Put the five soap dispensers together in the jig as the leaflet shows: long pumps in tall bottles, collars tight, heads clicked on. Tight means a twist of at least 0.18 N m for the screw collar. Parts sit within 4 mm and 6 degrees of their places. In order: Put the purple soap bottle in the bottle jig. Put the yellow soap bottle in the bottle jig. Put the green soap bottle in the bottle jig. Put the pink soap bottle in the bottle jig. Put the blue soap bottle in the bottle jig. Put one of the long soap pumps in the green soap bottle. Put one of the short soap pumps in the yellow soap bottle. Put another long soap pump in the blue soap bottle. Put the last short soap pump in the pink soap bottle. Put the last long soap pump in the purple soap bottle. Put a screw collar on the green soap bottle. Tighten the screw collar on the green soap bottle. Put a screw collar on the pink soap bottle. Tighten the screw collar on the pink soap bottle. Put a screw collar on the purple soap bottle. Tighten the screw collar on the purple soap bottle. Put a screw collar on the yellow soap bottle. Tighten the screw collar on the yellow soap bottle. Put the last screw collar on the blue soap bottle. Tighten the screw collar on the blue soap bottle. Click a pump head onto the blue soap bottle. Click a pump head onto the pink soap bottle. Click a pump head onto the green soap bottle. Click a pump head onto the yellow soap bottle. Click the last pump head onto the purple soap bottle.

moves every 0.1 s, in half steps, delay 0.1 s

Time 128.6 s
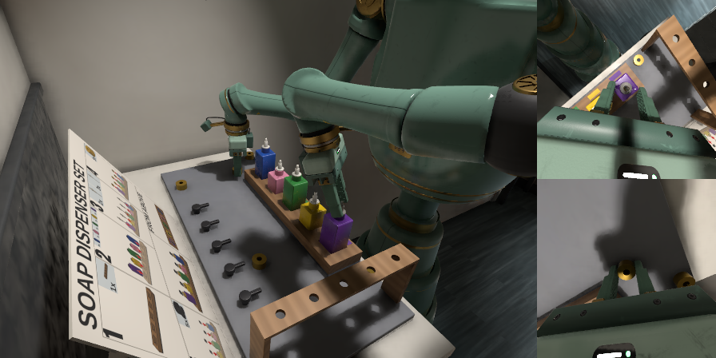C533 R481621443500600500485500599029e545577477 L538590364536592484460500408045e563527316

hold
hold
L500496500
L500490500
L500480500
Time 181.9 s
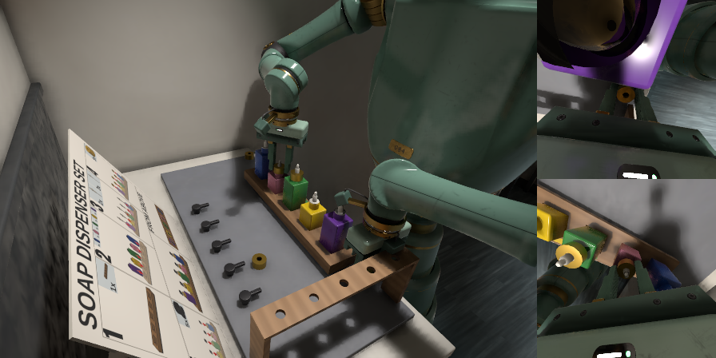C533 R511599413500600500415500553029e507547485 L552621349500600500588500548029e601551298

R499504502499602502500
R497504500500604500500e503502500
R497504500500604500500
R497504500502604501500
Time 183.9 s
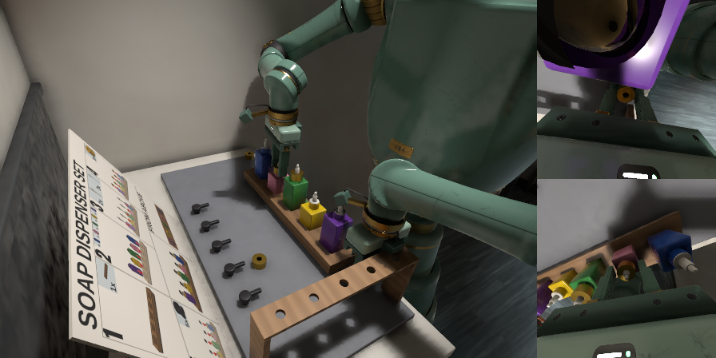C533 R510600413500600500451500587040e507546485 L552621349500600500588500548029e601550298

R503498500500392500500
R503500500500392500500
R500500500500392500500
R500500500500392500500
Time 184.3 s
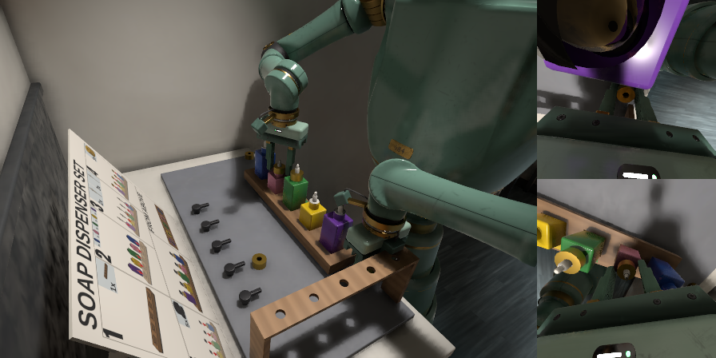C533 R511600413500600500404500527040e508547485 L552621349500600500588500548029e601551298

R500500500500392500500e506508500
R500500500500394500500
R500500500500392500500
R500500500500392500500
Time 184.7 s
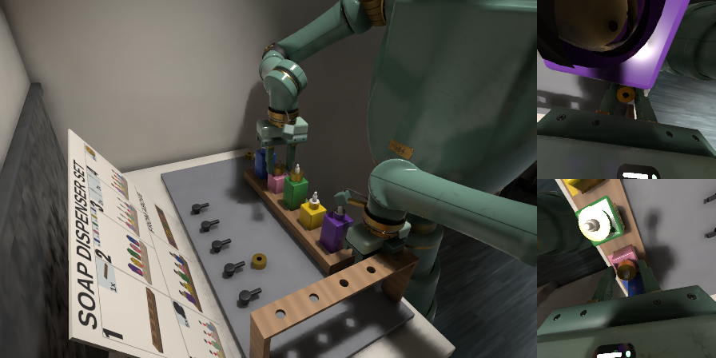C533 R511600413501600500413500451040e509548485 L552621349500600500588500548029e601551298

R502500501500392500500e506506500
R502498501499392502500
R502498501499390502500
R500500500500392500500
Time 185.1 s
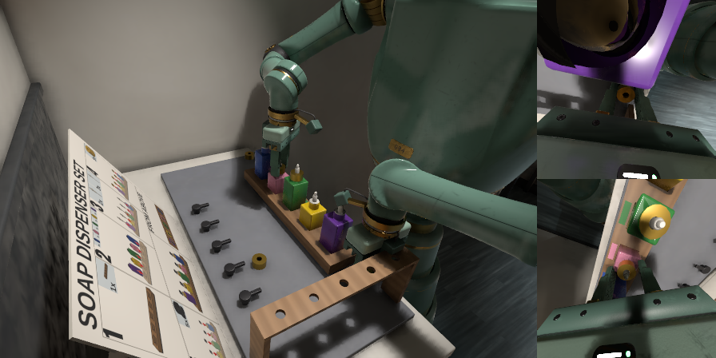C533 R511600413500600500473500404040e509549485 L552621349500600500588500548029e601550298

R500500500500392500500e504508498
R500500500500392500500
R502500501499392502500
R500500500499392502500
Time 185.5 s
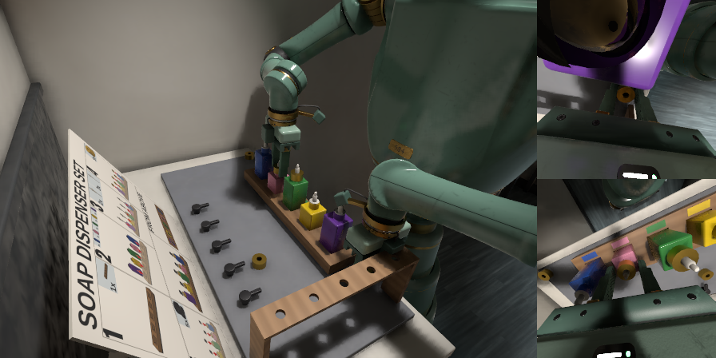C533 R511600413500600500549500413040e510550485 L552621349500600500588500548029e601551298

R500498500500392500500e506506500
R500498500500394500500
R500500500500394500500
R502500501500392500500
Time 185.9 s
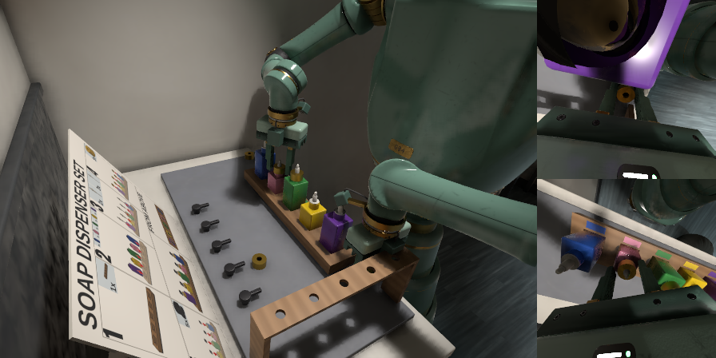C533 R511600413500600500593500464040e511551485 L552621349500600500588500548029e601550298

R502500501500392500500e504508498
R500498500500400500500
R501500498500436500500
R500498500500476500500
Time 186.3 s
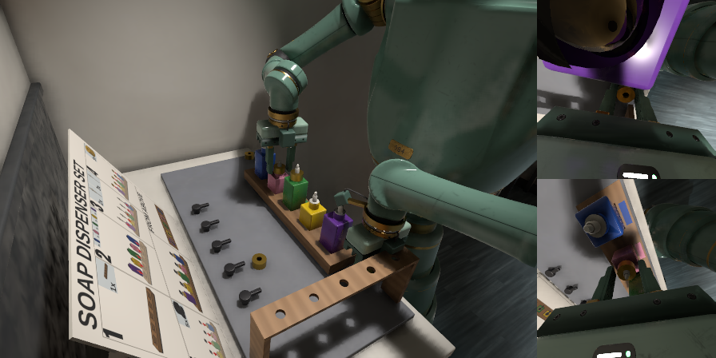C533 R510600413500600500592500538040e511552485 L552621349500600500588500548029e601551298

R502500501500496500500
hold
R500500500500500500460
hold
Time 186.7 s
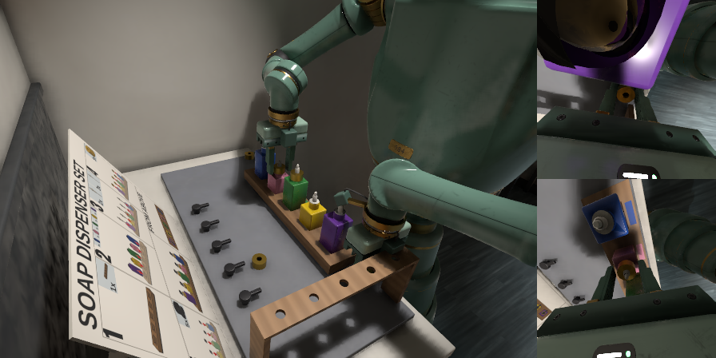C533 R510600413500600500592500540034e511552485 L552621349500600500588500548029e601551298

hold
hold
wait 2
R500498500500544500500
R500498500500588500500
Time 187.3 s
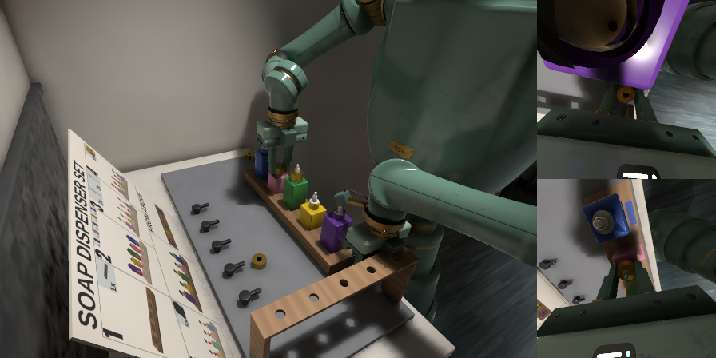C533 R511600413500600501595500530029e511552485 L552621349500600500588500548029e601551298

R500500500499608502500e500498503
R500500500499608502500
R500500500500608500500
R500500500500608500500
